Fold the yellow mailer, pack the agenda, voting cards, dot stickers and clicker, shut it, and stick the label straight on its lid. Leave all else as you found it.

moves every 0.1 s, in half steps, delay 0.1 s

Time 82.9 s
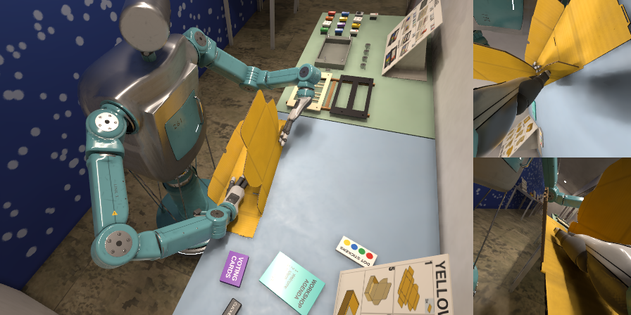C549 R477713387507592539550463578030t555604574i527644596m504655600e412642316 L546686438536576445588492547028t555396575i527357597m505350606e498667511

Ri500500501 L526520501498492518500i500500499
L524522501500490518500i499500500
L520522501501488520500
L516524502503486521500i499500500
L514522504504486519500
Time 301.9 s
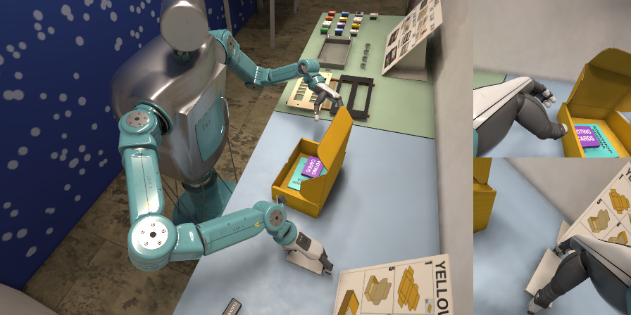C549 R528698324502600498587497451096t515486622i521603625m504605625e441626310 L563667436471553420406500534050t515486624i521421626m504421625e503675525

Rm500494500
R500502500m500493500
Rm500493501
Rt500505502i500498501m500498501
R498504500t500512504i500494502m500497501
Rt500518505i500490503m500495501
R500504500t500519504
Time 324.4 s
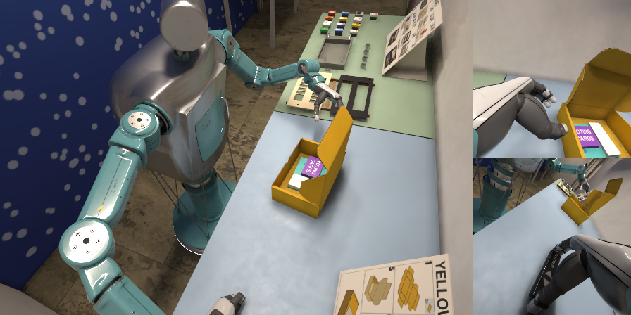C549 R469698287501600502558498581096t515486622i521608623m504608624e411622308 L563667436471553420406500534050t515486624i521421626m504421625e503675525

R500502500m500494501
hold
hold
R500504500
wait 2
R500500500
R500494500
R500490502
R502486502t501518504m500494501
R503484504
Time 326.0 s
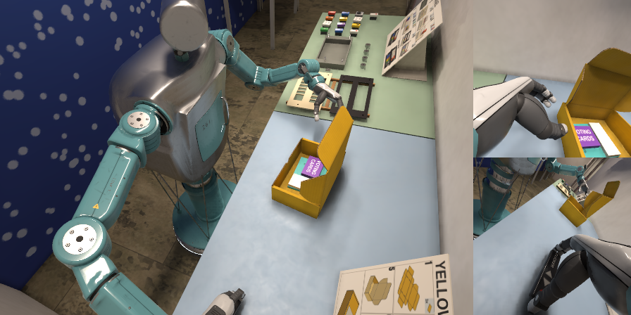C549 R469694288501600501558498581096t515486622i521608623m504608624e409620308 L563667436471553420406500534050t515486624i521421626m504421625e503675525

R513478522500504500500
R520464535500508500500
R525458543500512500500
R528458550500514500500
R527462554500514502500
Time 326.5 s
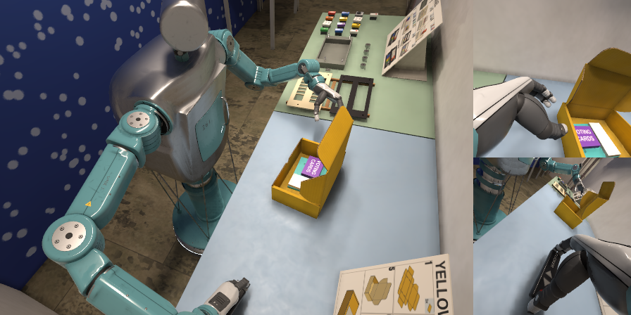C549 R474686296501600501564499577096t515486622i521608623m504608624e403618309 L563667436471553420406500534050t515486624i521421626m504421625e503675525

R525470560500512502500
R524478564498512502500
R524482566498514502500
R526482568498514504500
R525484570498514504500
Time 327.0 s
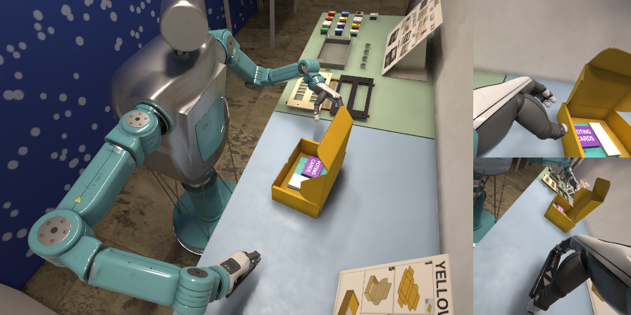C549 R480680310499600499572501570096t515486622i521608623m504608624e399616311 L563667436471553420406500534050t515486624i521421626m504421625e503675525

R525486570498514504500
R523486569499514504500t500517504m500493501
R523486569499512504500
R523484569498512502500
R523482569498514502500
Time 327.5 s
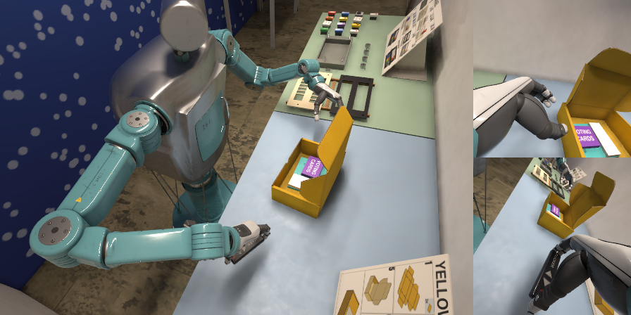C549 R486676328495600497580506560096t515486622i521608623m504607624e401616310 L563667436471553420406500534050t515486624i521421626m504421625e503675525

R523484571498514504500
R523486569498514504500
R528488568500514502500e554500491
R532488565500514502500
R536490563500516500500
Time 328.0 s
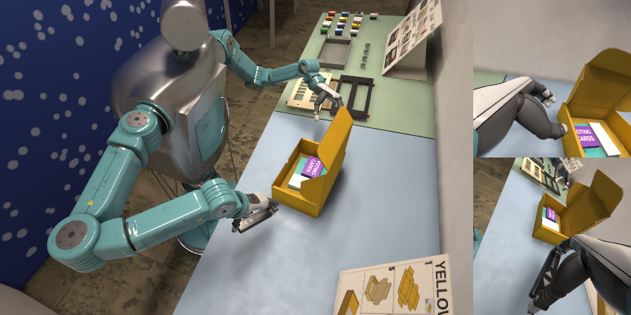C549 R494672348491600495587510548096t515486622i521608623m504607624e415617307 L563667436471553420406500534050t515486624i521421626m504421625e504676525

R538492563500516500500
R536492563500516500500
R537492561502516500500
R539492561502516500500
R541492562500516498500
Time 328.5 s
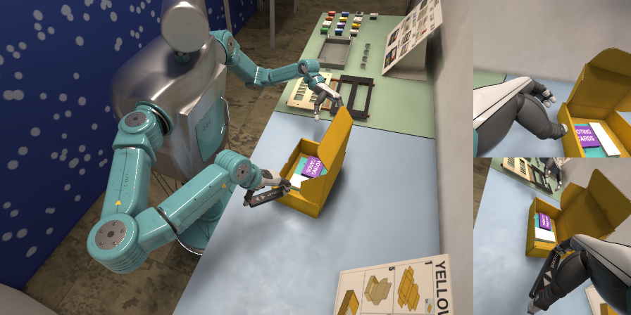C549 R503670363490599496592510537096t515486622i521608623m504607624e431618307 L563667436471553420406500534050t515486624i521421626m504421625e504676525

R543492560500514498500
R545494558500510498500
R548498554501508496500
R548500554503506494500
R550502555503504494500e566502537
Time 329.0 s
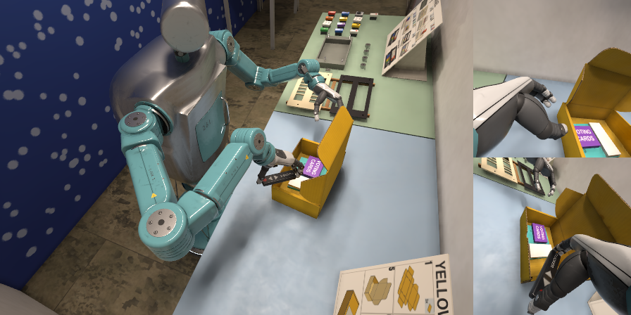C549 R516668380492600498596509525096t515486622i521608623m504607624e457620315 L563667436471553420406500534050t515486624i521421626m504421625e504676525

R552502555501504494500
R554502551501504492500
R555506545
R558508538503502492500t499516504i500487504
R560512534503502492500
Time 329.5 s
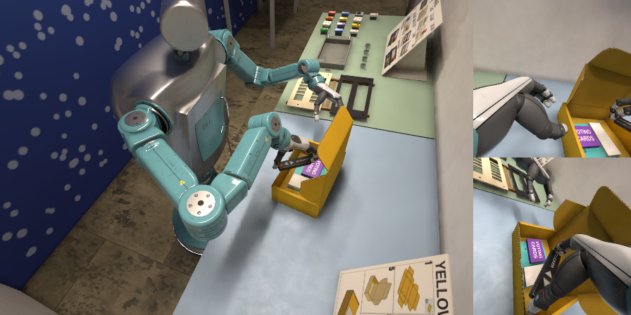C549 R530669393496600499597504522096t515486622i521608623m504607624e472622325 L563667436471553420406500534050t515486624i521421626m504421625e503675525

R561516530501500492500
R559522526501500494500
R548534522501500494500e525516529
R532548516
R519560506
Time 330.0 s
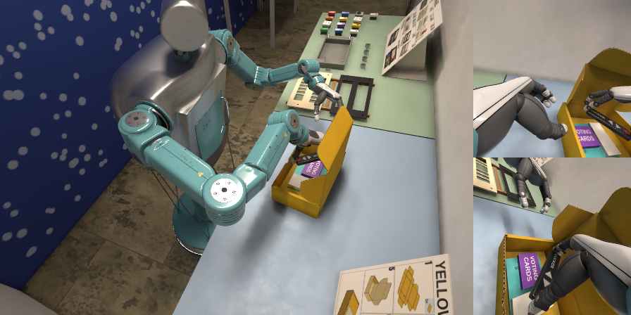C549 R545676400501600500598499522096t514485622i522607624m504607624e480626334 L563667436471553420406500534050t515486624i521421626m504421625e503675525

R508566499
R502558498
R500542500t501518505i499489504
R500522500
R500508500
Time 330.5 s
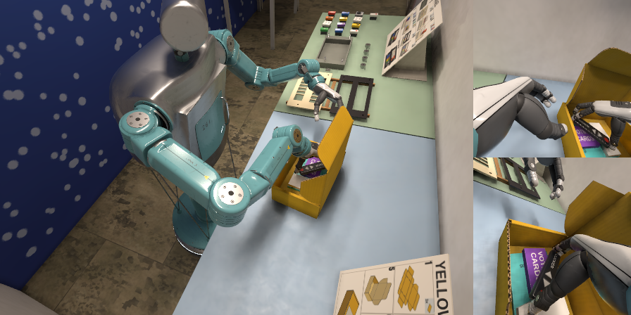C549 R547689401502600500598498522096t514484622i522607624m504607624e480634335 L563667436471553420406500534050t515486624i521421626m504421625e503675525

hold
hold
hold
R498502500
R498506500
R500508500
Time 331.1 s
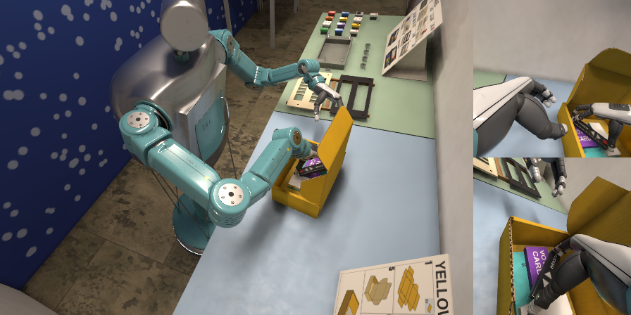C549 R547691401502600501598498522096t514484621i521607624m504606624e479635335 L563667436471553420406500534050t515486624i521421626m504421625e503675525

R500510500
R500500500
Rt502519505i500490503m500496501
hold
R500500500
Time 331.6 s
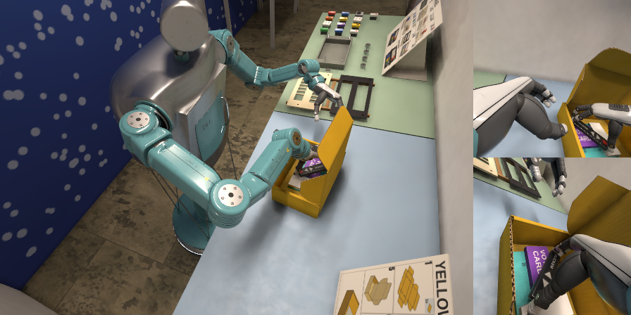C549 R547691401502600501598498522096t515484622i521607624m504606625e479635335 L563667436471553420406500534050t515486624i521421626m504421625e503675525

hold
hold
Rt500513504i500493503m500497501
Rt500504501i500498501m500499500
Rt500499500i500501500m500501500
Rt500499499i500501499m500501499
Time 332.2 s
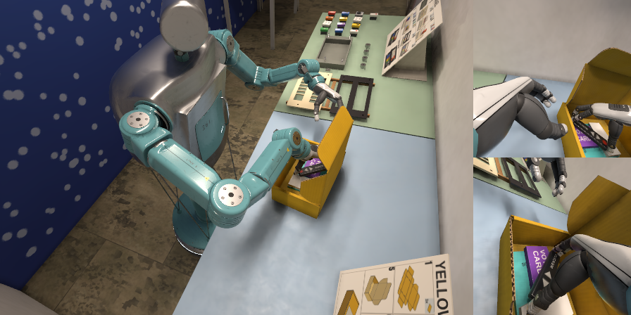C549 R547691401502600501598498522096t516483621i521608623m504607625e479635335 L563667436471553420406500534050t515486624i521421626m504421625e503675525

Rt500498499i500502499m500502499
Rt500498499i500503499m500503499
Rt500494496i500509495m500507496
Rt500496497i500508495
Rt500500499i500505497
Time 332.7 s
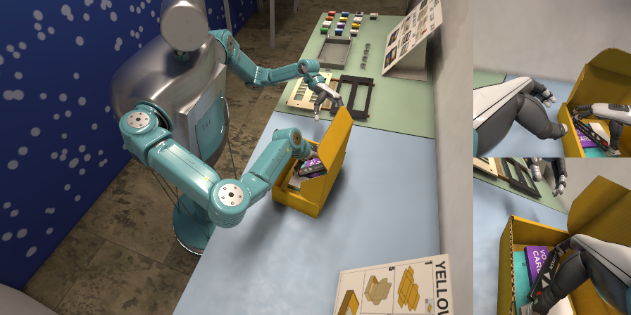C549 R547691401502600501598498522096t516479619i521610622m504611623e479635336 L563667436471553420406500534050t515486624i521421626m504421625e503675525

Rt501502501i500502498
Ri500502498
Rt499501500i500503497
Rt499501500i500504497
Ri500504497
hold
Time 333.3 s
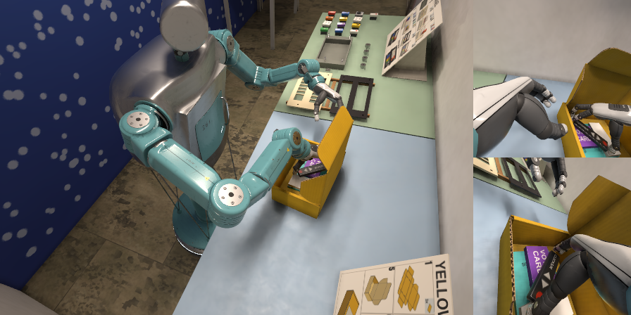C549 R547691401502600501598498522096t515480618i521611622m504615620e479635336 L563667436471553420406500534050t515486624i521421626m504421625e503675525

R500498500
R500488500
R500476500
R500466500500500502500
R500458502
R498454502500502502500
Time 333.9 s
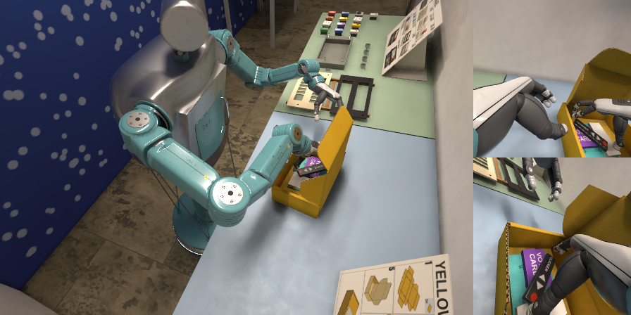C549 R547685401501600500598499522096t515480618i521611622m504615620e480632335 L563667436471553420406500534050t515486624i521421626m504421625e503675525

R492454501
R486456502500500502500
R481458506
R483466506e501474496
R488476502
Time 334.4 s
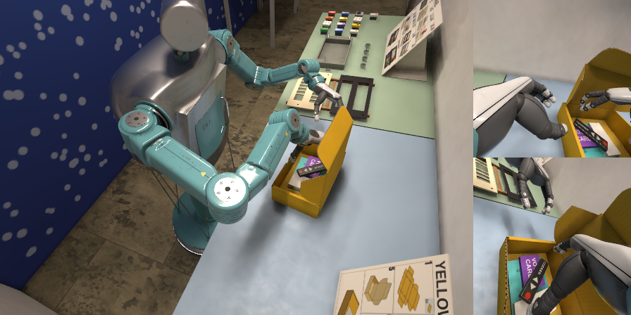C549 R543674402500600500598500521096t515480619i521611622m504615620e480627334 L563667436471553420406500534050t515486624i521421626m504421625e503675525

R494488501
hold
hold
R498500500t500501500 Lt500501500m500499500
R482492496502498500500t500506504i500490503m500494504 L502498498500504500500t500506500i500494500m500494500
R465484490506496499500t500511506i500484503m500489505 L502496496500508500500t500512500i500488500m500488500
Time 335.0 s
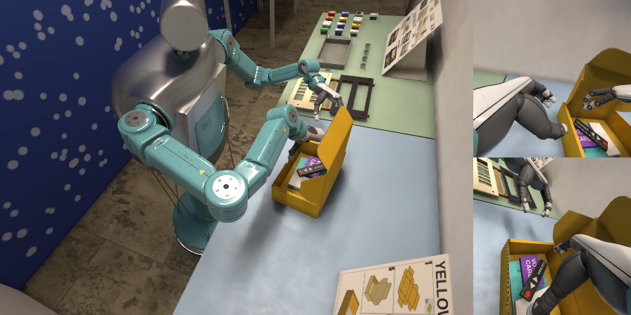C549 R542671402500600500598500521096t515480619i521611622m504615620e480624333 L563667436471553420406500534050t515486624i521421626m504421625e503675525

R444474481512494498500t500512505m500488504 L505492495500514500500t500516500i500484500m500484500
R429468473516492498500t500513503i501491500m500488502 L505492493500518500500t500518500i500483500m500483500
R426464462519488496500t500509501i501498499m500489500 L505492491500520500500t500516499i500488499m500484500
R430462451519486494500i500497500m500488500 L507490493500518500500i500491498
R439460442519486492500t500504500m500495500 L507490493500518500500
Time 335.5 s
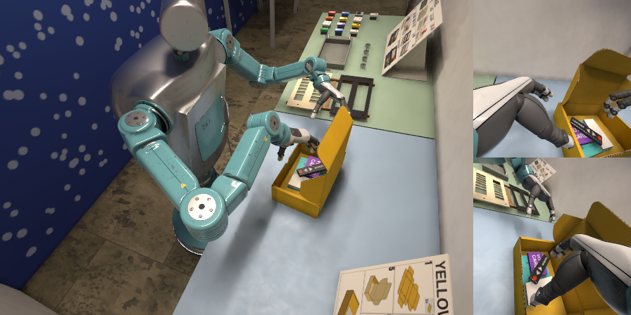C549 R526663395503599513596493529082t515497625i521592625m504596625e460623317 L564665435459553425412500548096t515510624i521399626m504397626e511672522

R447458437519484490500t500504500i500498500m500496500 L507492493500520500500
R456458432520484488500t500505500 L507492493500520500500
R464458431522484487500i500498500m500498500 L507490493500518500500
R479460431522486485500t500501500i500500499 L507490493500518500500
R493460431524488485500t500501500i500501500 L507490493500520498500
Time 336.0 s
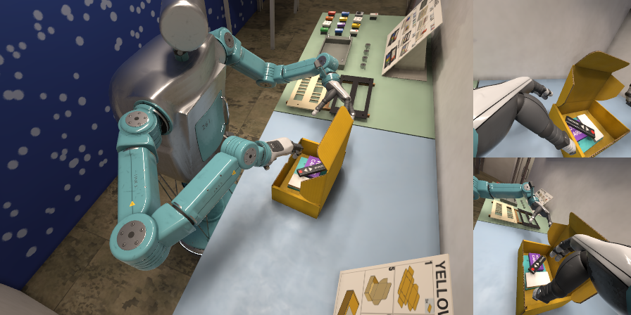C549 R514652379511594532589477539072t515503625i521590625m504591625e430621307 L565663433447553433422500562096t515512623i521398625m504394625e518668518

R503460428524488483500i500501500 L507492491500520498500
R511460429525488481500 L507490491500518500500
R518464434523490479500 L507490493502518500500
R530470439523494477500 L507490493502520500500
R541476447521496476500 L507490491500520500500
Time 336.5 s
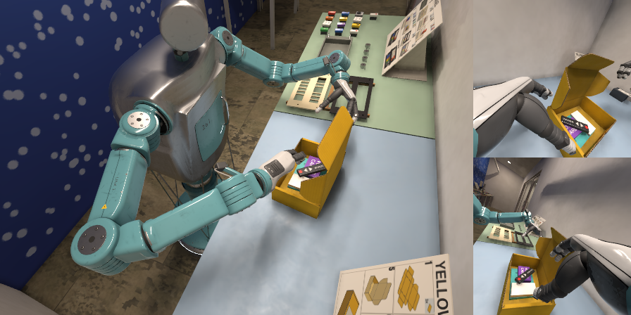C549 R516642362522582552579454540072t515504625i521591625m504590625e419622307 L566660431436553444434500575096t515512623i521398625m504394625e526663511

R552482456521500476500e528526502 L507490491500518500500
R562488476519502476500 L507490493500518500500
R565492492515504480500 L507490493500518500500
R553498509510504485500 L505492493500516500500
R536500517505504491500e529528510 L503496494500512500500
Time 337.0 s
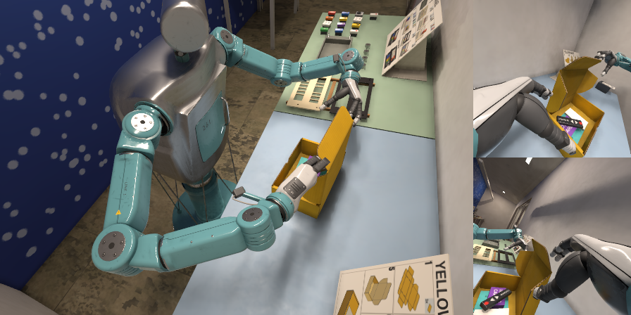C549 R530637355537568564569434531072t515504625i521591625m504590625e427629308 L568658430428553455447500584096t515512623i521398625m504394625e532659505

R519502512
L500498500
R500500500500502500500
hold
R500500500
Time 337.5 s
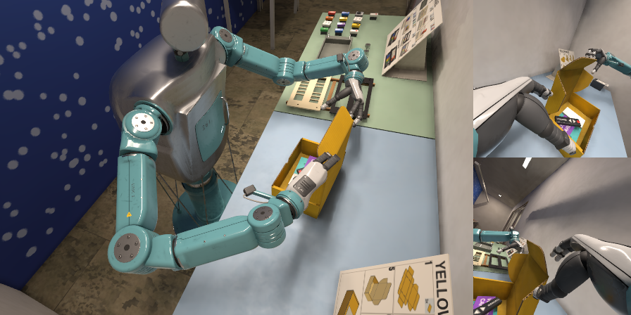C549 R535637357541565565567431527072t515504625i521591625m504590625e431633309 L568657429426553459451500587096t515512623i521398625m504394625e533657503

hold
hold
L502500500
hold
hold
L500500498
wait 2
R498506500507502489500 L498502500
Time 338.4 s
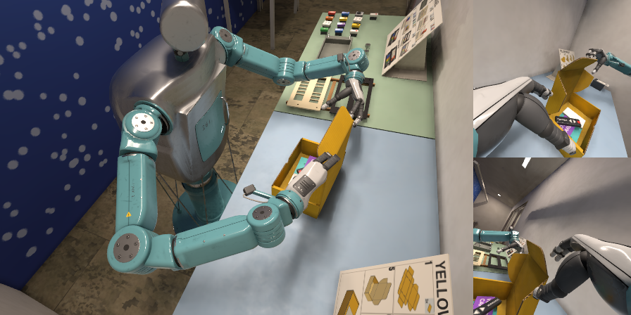C549 R535637357541565564567431527072t515504625i521591625m504590625e431633309 L568657429426553458451500587096t515512623i521398625m504394625e533657502

R494512499513502479500e486558516 L496502498
R492518497515504476500 L497502496
R494516497517504476500e486580532 L497502494
R494514497517504476500 L495502495
R494516497517504476500e493582543 L495500495
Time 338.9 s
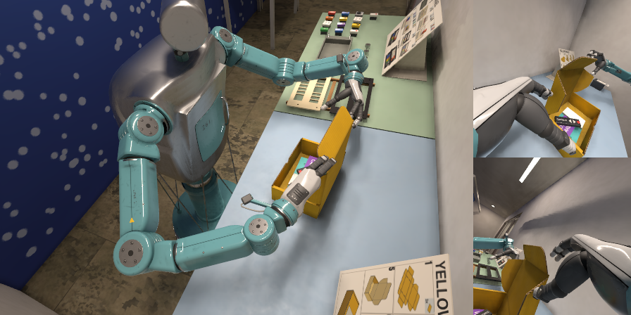C549 R534640356553548570553417516072t515504625i521591625m504590625e427650316 L567657428426553458451500587096t515512623i521398625m504394625e533657502

R499510504510504483500 L495500495
R507506511e507534523 L493500495
R508500517498500498500 L492500497
R508502517498498498500 L490500497
R508500515e513514512 L492500497
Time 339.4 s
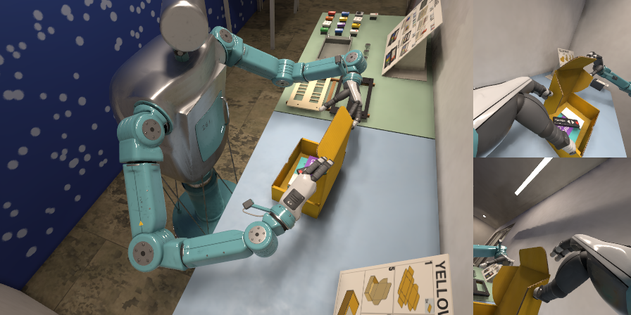C549 R535641358559538571545411511072t515503625i521591625m504590625e429659321 L565657427426553458451500587096t515512623i521398625m504394625e532659502

R506502515498498498500 L493502495i500496499
R506502515 L493502495
R506504513499500496500e510516513 L493500495i500495498
R505504511499500496500 L495500495
R503504508499500496500 L495502495
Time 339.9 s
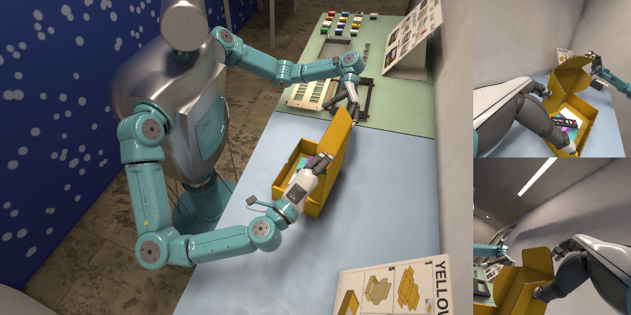C549 R537642362559538571542410513072t515503624i521591625m504590625e431663324 L564657426426553458451500587096t515512623i521395624m504394625e531660503

R503502508499498496500 L495502493
R505504509499498496500t500499500 L495500493
R501506508497498492500 L497500496502500500500
R497508506495498489500 Li501499500
R495508505493498489500 L498500500
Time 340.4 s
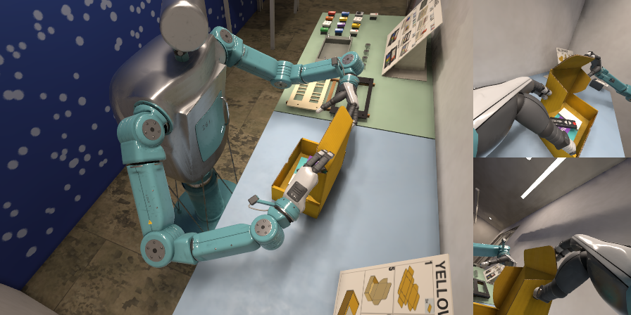C549 R537642364560536571537408516073t515503624i521591625m504590625e433665327 L563658425426553458451499587096t515512623i521394624m504394625e531660503

R496510503493496489500
R493512505493496489500 L498502502
R491512507493496489500t499500499i500498500 L496502503
R491512507494496487500 L496502503i501498499
R493512505493496489500t499500500i500496501 L496502501
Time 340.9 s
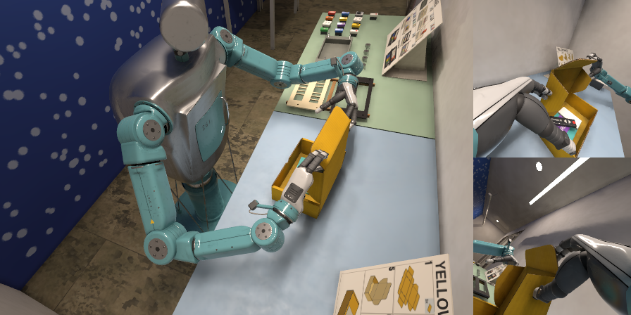C549 R535644365561535571528407522073t515503624i521593625m504590625e433667329 L562658425426553459451499587096t515512623i521395624m504394625e531660503

R498508504495496493500
hold
Ri501495500 Li501495498
Li501494498
R500502502i501495500
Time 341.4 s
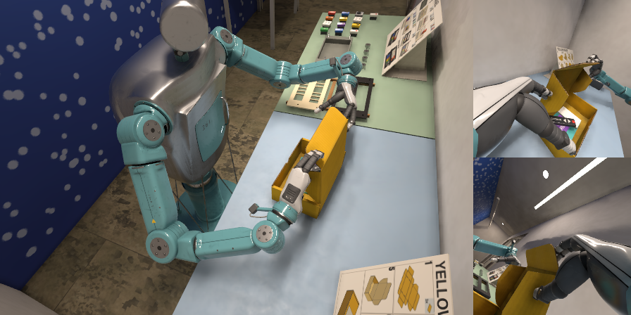C549 R534645366561534571523406525073t515503624i521591625m504590625e434669330 L561658426426553458451499587096t515512623i521397625m504394625e530661504

R498504504498500498500 L496502501
R496504503497500496500 L492504501i501496498
R495506505497500494500i500496501 L490506503
R493506507497500494500 L492506503
R491508509495500491500 L492506503
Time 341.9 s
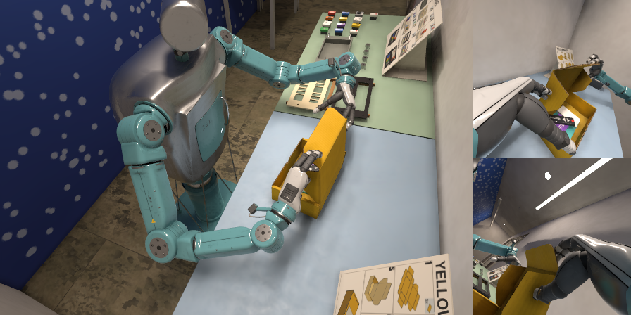C549 R533646366562534571520406527073t515503624i522591625m504590625e433669331 L560659426426553458450499587096t515512623i521393624m504394625e529662505

R489510511491500489500t500501500i499496500 L489506505
R487510510492500487500 L489508505i501497499
R487512510494500487500 L489508505
R487512510493500489500 L491508505
R487512508493500489500 L491508505
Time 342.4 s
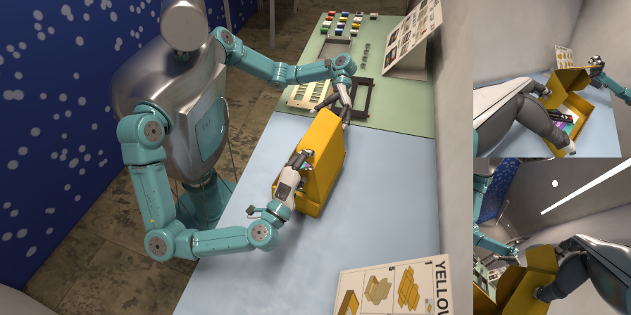C549 R530648369566531568510406533072t515504624i521590625m504590625e430672334 L558661428426553458450499587096t515512623i522393624m504394625e527664507

R489512509493500489500 L492508503
R489512511493500489500 L492508503i500499500
R489512509493500489500 L492508503i501500500
R489512507493500489500i501496500 L492508503i500501500
R493510505
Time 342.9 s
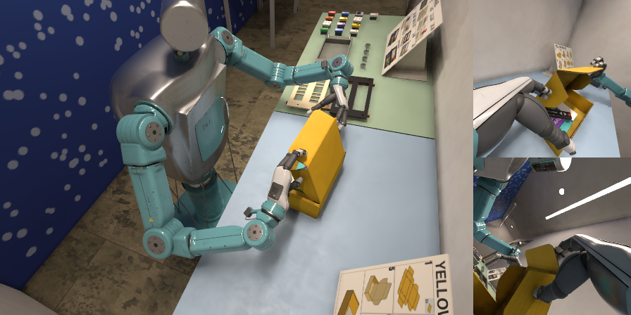C549 R527650371569529567502408538072t514504624i521590625m504590625e428674336 L556662429426553458450500587096t515512623i522392623m504394625e525665509

R498506502 L498502500
hold
Rt501499500
Li500501500
Rt501499500
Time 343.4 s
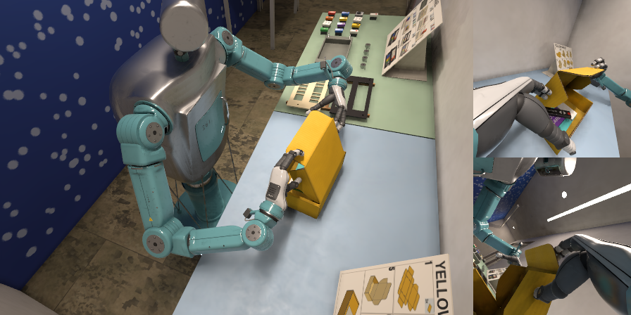C549 R526651371570528566499408540072t515504624i521590625m504590625e427675337 L555663429426553458450499587096t515512623i521393624m504394625e525665509

R500504502498500498500t501499501 L498502500
R498506504497500496500e496498498 L496504501i500503501
R496508503495500493500 L496506501i500505502
R494508503495500493500 L496506501i500507502
R493510505497500494500t500501500m500499500 L496506501i500506502
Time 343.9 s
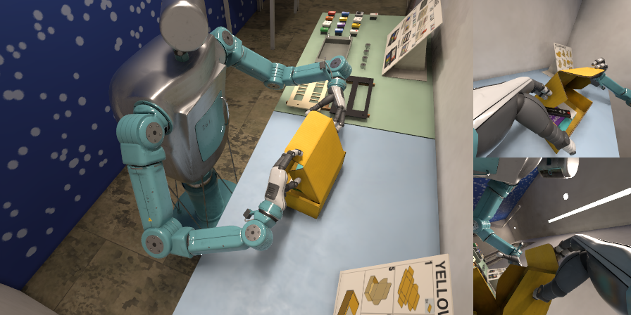C549 R525652372571527565496410542072t516503625i521590625m504590625e426675337 L554663430426553458451499587096t515512623i521397625m504394625e524666510

R493510505497500494500t500506500i500493500m500497500 L496506503
R493510505495500493500t500513500i499489500m500495500 L494506503i500504501
R493510505495500493500 L494506503i500502500
R493510505495500491500t501509500m500497500 L496506501
R493510505495500491500t501504499m500497500 L496506501i501501500
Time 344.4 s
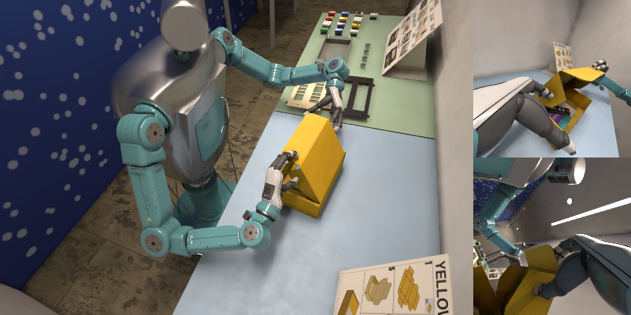C549 R523653373572526564491411546062t515510625i521587625m504586625e425676338 L553665431426553458451499587096t515512623i521404626m504394625e523667511

R493510505495500491500t500501499i501494500m500498500 L496506503i501502501
R493510505495498493500t500499500i501495500m500499500 L496506503i501503501
R494510503495498493500t500498500i500496500m500501500 L496506501i500502501
R494510503495500491500t500498500 L496506501i500499500
R496510503495500491500t500497500i500497500 L496506503i500497499
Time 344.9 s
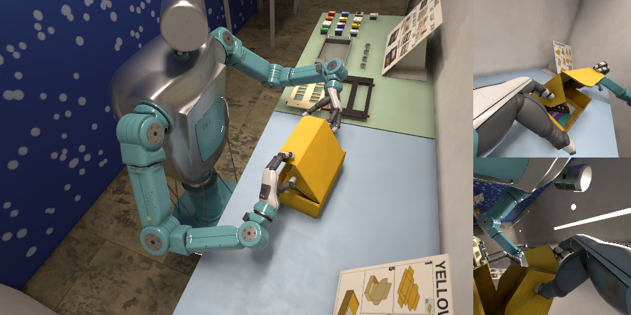C549 R521656374574524563485415550060t515510625i521586625m504584625e424677340 L552666431426553458451499587096t515512623i521406627m504394625e522668512

R496510503495500493500 L496508501
R496512503495500493500 L496508501i500496499
R494512503495500491500t500498500m500501500 L496506501i500498500
R496512503495500491500 L498506502
R496510503495500493500i500497500 L496508501i501498499
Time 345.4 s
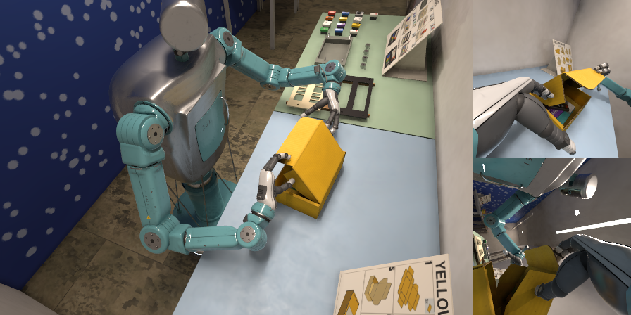C549 R519658375576521562479418553063t515508625i521587625m504585625e423679342 L551668432426553459451499587096t515512623i521403626m504394625e521668513

R496510503497500494500 L496508501
R496512503497500492500 L496508501i501497499
R496512503495500491500t500499500 L498506502i500500501
R496512503495498493500 L498506502i500501501
R497512506495498493500 L496508501i500500499
